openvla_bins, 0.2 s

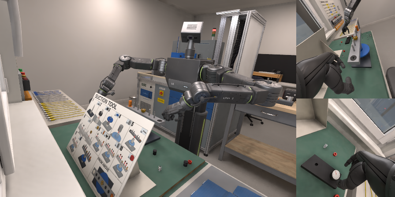R -344 86 1001, -8 96 27, -77 11 -62, 28, tips 12 11 105, 13 67 106, 6 37 62, -8 34 56, -18 34 49. L 111 107 733, -2 86 51, 97 14 -20, 17, tips 14 -19 90, 14 -60 92, 5 -37 62, -8 -34 55, -18 -33 50. Base. Camera 1273, 8 -96 -27

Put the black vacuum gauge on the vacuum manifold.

126 139 129 128 128 128 90 128 128 128 128 128 128 128 128 128 128 128 128 128 128 128 128 128 128 128 128 128 55 128 128 128 128 128 128 128 128 128 128 128 128 128 128 128 128 128 128
